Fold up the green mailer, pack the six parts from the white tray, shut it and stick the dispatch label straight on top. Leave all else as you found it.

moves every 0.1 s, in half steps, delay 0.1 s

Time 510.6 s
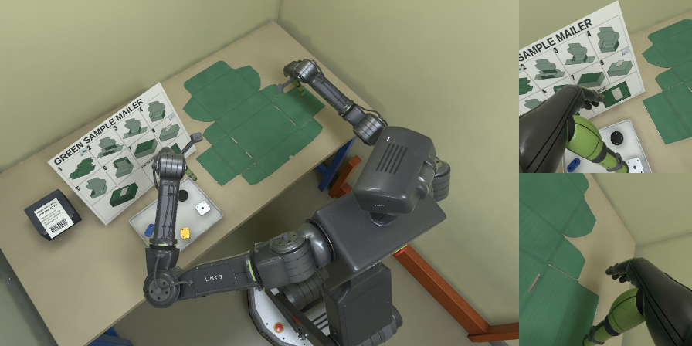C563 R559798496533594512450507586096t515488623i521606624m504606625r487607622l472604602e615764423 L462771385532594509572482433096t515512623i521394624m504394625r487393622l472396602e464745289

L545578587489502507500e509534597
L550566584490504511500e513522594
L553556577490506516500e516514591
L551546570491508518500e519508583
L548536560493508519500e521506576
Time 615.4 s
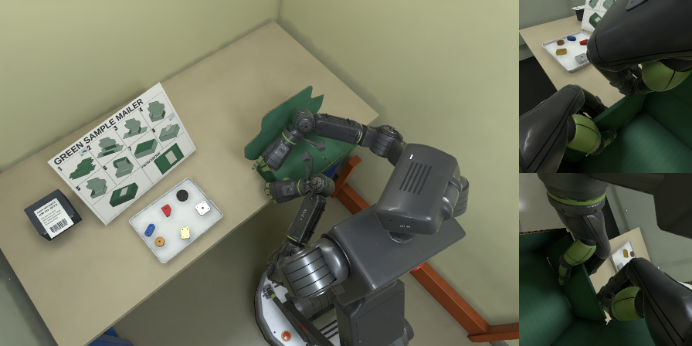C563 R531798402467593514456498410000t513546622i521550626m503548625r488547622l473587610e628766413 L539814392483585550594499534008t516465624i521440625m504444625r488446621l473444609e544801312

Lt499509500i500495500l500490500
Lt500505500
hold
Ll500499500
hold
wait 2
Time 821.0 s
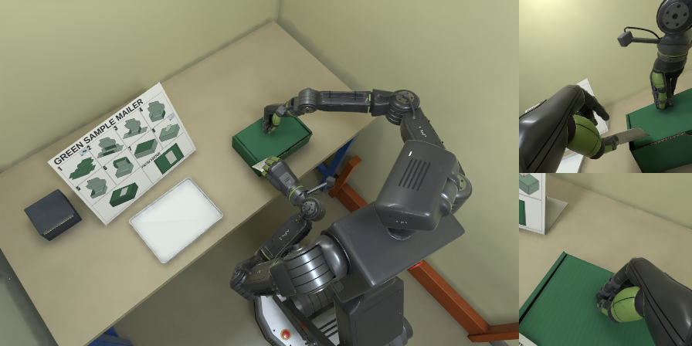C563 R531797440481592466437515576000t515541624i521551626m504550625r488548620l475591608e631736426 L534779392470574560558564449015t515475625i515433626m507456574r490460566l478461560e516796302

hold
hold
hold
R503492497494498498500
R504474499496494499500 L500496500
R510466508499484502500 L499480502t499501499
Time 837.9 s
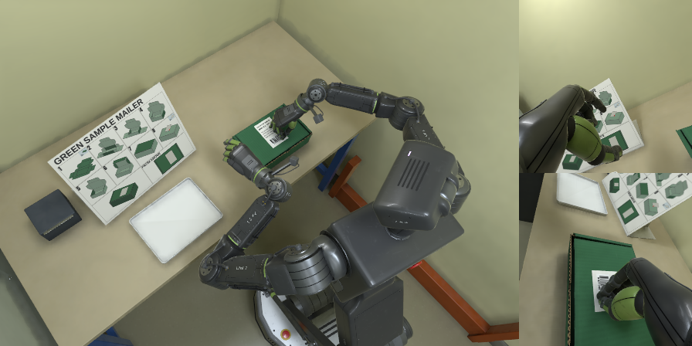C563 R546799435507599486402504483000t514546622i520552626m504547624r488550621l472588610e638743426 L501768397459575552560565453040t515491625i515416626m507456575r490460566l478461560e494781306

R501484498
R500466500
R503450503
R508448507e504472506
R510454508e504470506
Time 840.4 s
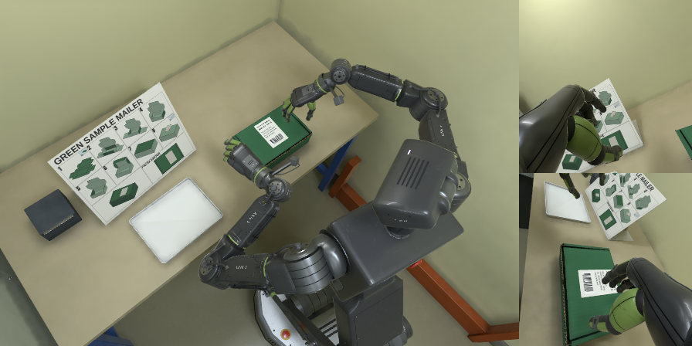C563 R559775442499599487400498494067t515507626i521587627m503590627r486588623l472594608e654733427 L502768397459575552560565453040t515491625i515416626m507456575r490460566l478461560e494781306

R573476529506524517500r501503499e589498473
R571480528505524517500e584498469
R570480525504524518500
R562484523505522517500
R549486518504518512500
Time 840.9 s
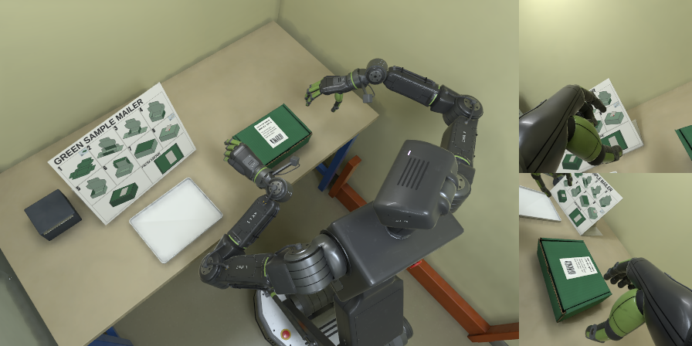C563 R578769451480598494403481516080t515499624i521594626m504594625r487594622l473593608e679731419 L502768397459575552560565453040t515491625i515416626m507456575r490460566l478461560e494782306

R530490511502512507500
R514496503
hold
R499498497
R499498497502500501500 L499498497
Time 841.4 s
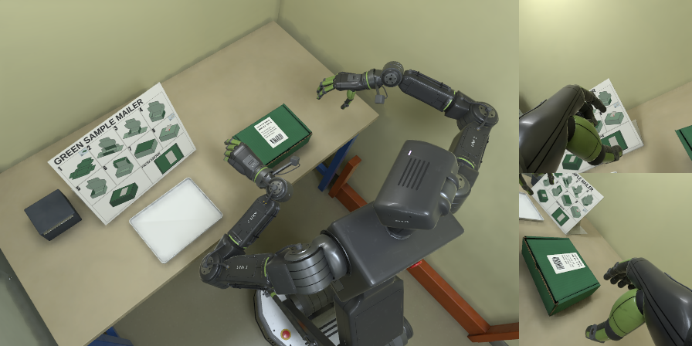C563 R585767454473596498407474525080t515499624i521594626m504594625r487594622l473593608e687731415 L502768397459575552560565453040t515491625i515416626m507456575r490460566l478461560e494782306

hold
R499498497500500500500
R499496497
hold
hold
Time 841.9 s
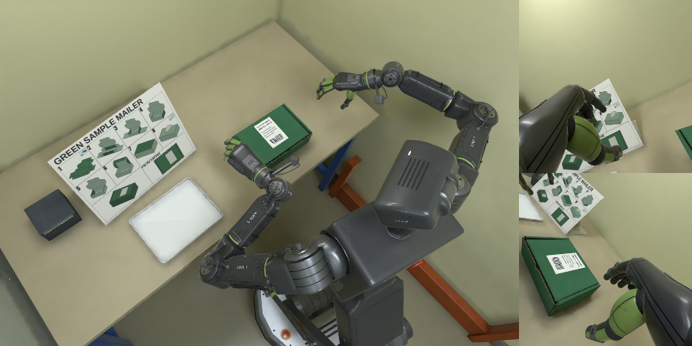C563 R585767454473596498407474525080t515499624i521594626m504594625r487594622l473593608e687731415 L502768397459575552560565453040t515491625i515416626m507456575r490460566l478461560e494782306

hold
hold
hold
hold
hold
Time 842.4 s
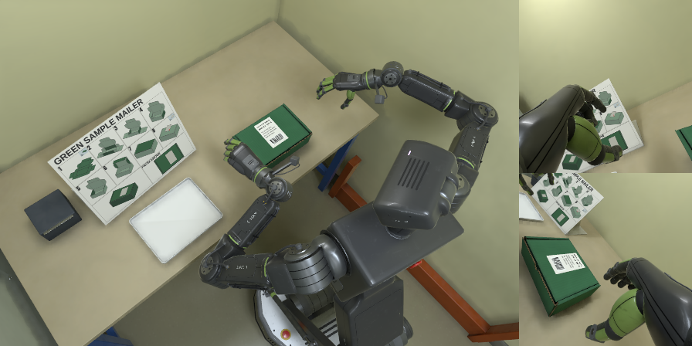C563 R585767454473596498407474525080t515499624i521594626m504594625r487594622l473593608e687731415 L502768397459575552560565453040t515491625i515416626m507456575r490460566l478461560e494782306

hold
hold
hold
hold
hold
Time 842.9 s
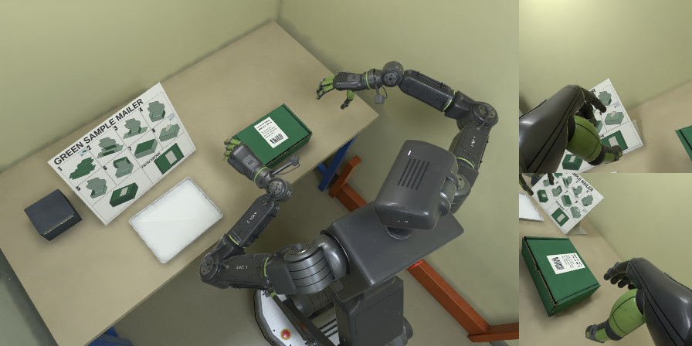C563 R585767454473596498407474525080t515499624i521594626m504594625r487594622l473593608e687731415 L502768397459575552560565453040t515491625i515416626m507456575r490460566l478461560e494782306

done
